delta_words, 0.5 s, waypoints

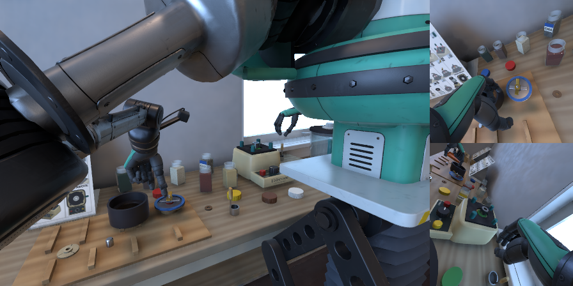R 305 193 941, -26 96 2, -96 -26 6, 10, tips 15 35 124, 21 59 125, 4 60 125, -12 60 122, -27 62 109. L -160 245 512, 21 98 -4, 63 -17 -76, 44, tips 15 -6 124, 15 -87 125, 6 -44 74, -10 -40 66, -21 -40 59. Base. Camera 343, -1 24 97, 100 3 0

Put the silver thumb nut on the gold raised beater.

R right 0 open 1t500500500i500500500m500500500r500500500l500500500 L left 84 up 8 near 69 tipnear 2 ccw 37 tipleft 10 close 1t500500500i500500500m500500500r500500500l500500500 B500500500
